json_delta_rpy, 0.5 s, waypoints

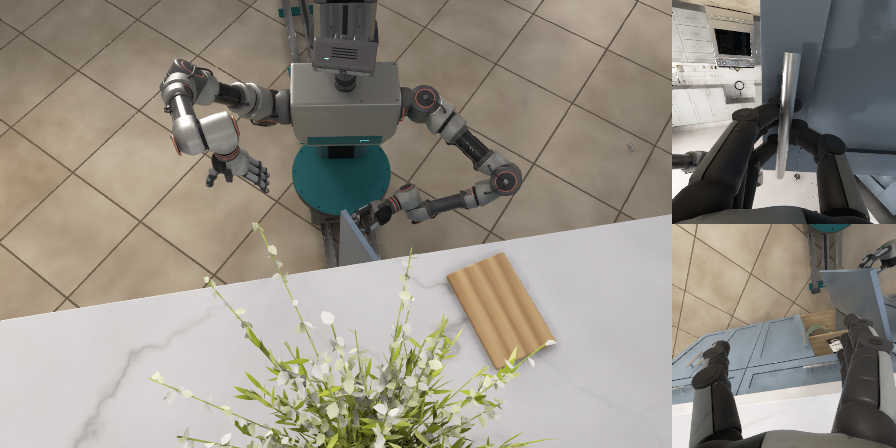R 470 -302 598, 0 0 -100, 0 100 0, 126, tips 0 -75 145, 23 74 147, 0 74 147, -23 74 147. L 422 21 177, 49 -87 0, 87 49 0, 0, tips 0 1 141, 23 10 140, 0 -9 148, -23 10 140. Base. Camera 1136 -69 1790, -41 2 -91, 3 100 1

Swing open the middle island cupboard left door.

{"right": {"position": {"x": -0.4, "y": 0.0, "z": 0.3}}, "left": {"position": {"x": -17.0, "y": 46.7, "z": -0.1}, "rotation": {"roll": -0.2, "pitch": 0.0, "yaw": -5.6}, "thumb": {"thumb_x": 0.0, "thumb_y": -18.8, "thumb_z": -12.9}, "index": {"index_x": 0.0, "index_y": 4.3, "index_z": -2.6}, "middle": {"middle_x": 0.0, "middle_y": 22.7, "middle_z": -10.0}, "ring": {"ring_x": 0.0, "ring_y": 3.8, "ring_z": -2.2}}}
